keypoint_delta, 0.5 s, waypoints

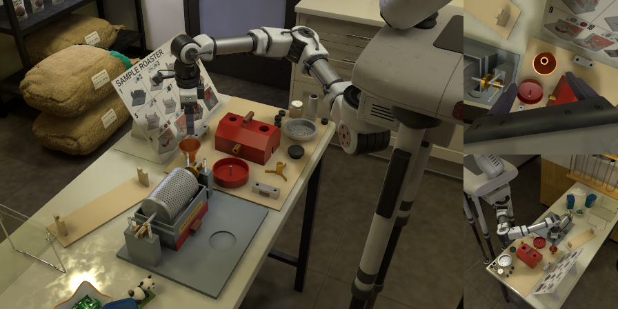R -123 766 1136, -1 100 0, -10 0 100, 96. Base. Camera 947, 0 62 79, 100 0 0

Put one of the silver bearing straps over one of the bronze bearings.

R516556625444499510556499493 B500500500
